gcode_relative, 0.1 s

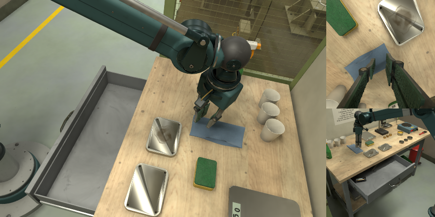R 679 847 234, -6 7 -100, -98 -19 4, 33. Camera 974 412 870, -49 39 -78, 53 84 9

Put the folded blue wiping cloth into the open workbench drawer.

G91 G1 X-7.2 Y-2.6 Z1.1 A-0.6 B-1.0 C6.4 S33.2
